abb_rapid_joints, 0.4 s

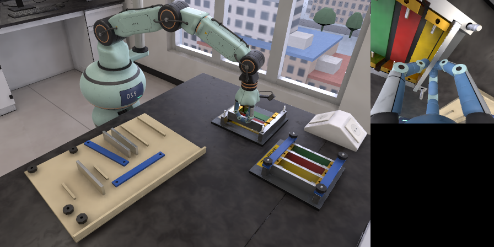R joints -9 63 49 2 64 99, 672 119 68, 0 4 -100, -1 -100 -4, 4, tips 0 -15 146, 7 5 144, -3 5 145. Torso joints 322. Base. Camera 1128 -770 733, -54 61 -58, 75 66 0
MoveAbsJ [-9.1,62.7,49.0,1.8,64.3,98.8], vmax, fine, tool0;
g_MoveTo 3.7;
Set_thumb [0.0,-14.9,146.1];
Set_index [6.8,5.1,144.0];
Set_middle [-3.5,5.1,145.4];
Set_torso [321.5];
Set_base [0.0,0.0,0.0];

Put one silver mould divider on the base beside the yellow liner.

MoveAbsJ [-9.1,63.7,49.6,1.9,62.6,98.7], vmax, fine, tool0;
g_MoveTo 17.6;
Set_thumb [0.0,8.1,133.0];
Set_index [-15.6,-9.5,125.1];
Set_middle [21.0,-12.1,123.5];
Set_base [0.1,0.0,0.0];
